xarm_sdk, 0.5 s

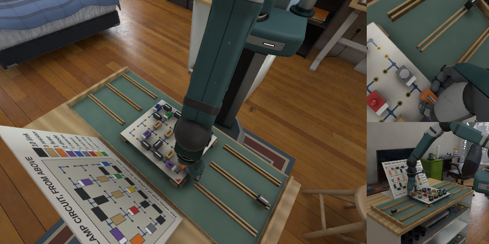R 586 -9 63, -10 -59 -80, 14 79 -60, 11, tips 18 51 120, 23 75 98, 5 78 104. Base. Camera 785 68 599, -53 -20 -83, -43 90 5
arm.set_servo_cartesian([586.1, -8.7, 62.9, -143.0, 0.1, 170.2])
arm.set_gripper_position(95)
arm.move_thumb(18.0, 50.7, 119.7)
arm.move_index(22.5, 75.3, 98.4)
arm.move_middle(5.2, 77.5, 104.0)
base.move(0.0, 0.0, 0.0)

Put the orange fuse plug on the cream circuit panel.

arm.set_servo_cartesian([585.9, -9.1, 61.8, -143.0, 0.0, 170.2])
arm.set_gripper_position(217)
arm.move_thumb(15.3, 38.1, 124.4)
arm.move_index(22.5, 75.7, 98.4)
arm.move_middle(5.1, 77.2, 104.2)
